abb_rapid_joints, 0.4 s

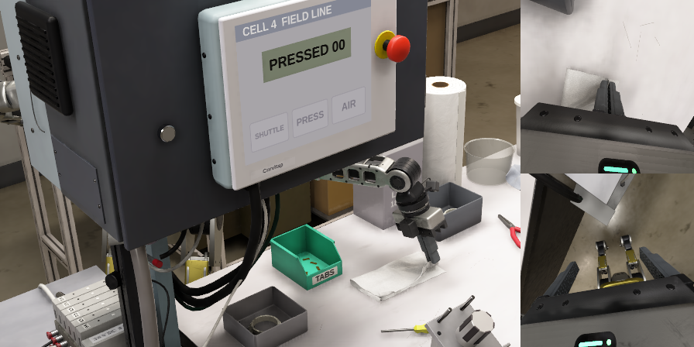R joints 118 13 -81 95 -61 101 -93, 341 11 216, 0 0 -100, 0 -100 0, 110. L joints 87 43 79 25 -83 -76 70, 387 765 29, 3 32 -95, 67 70 26, 2. Torso joints 386. Camera 2001 717 1033, -88 -18 -44, -17 98 -6
T_ROB_R: MoveAbsJ [117.5,12.7,-81.0,94.9,-61.5,101.4,-92.8], vmax, fine, tool0;
T_ROB_R: g_MoveTo 110.0;
T_ROB_L: MoveAbsJ [87.2,43.0,79.1,25.5,-83.1,-75.7,70.1], vmax, fine, tool0;
T_ROB_L: g_MoveTo 1.9;
Set_torso [385.8];

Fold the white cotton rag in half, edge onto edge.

T_ROB_L: MoveAbsJ [87.2,43.2,78.8,24.7,-83.3,-75.6,70.7], vmax, fine, tool0;
T_ROB_L: g_MoveTo 23.9;
